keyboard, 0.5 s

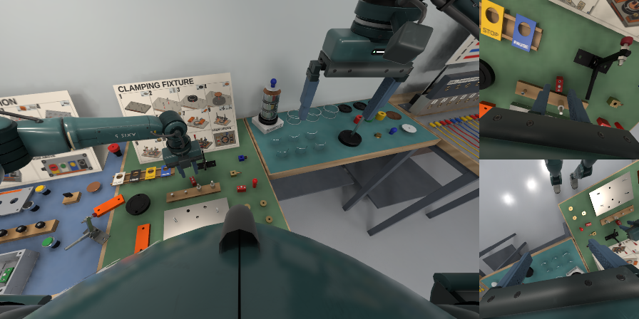R 176 189 271, 0 100 0, -100 0 0, 110. L -177 506 365, 0 100 -1, 93 0 36, 34. Base. Head 0 50. Camera 1430, 0 77 64, 100 0 0

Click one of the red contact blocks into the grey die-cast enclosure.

L> f9
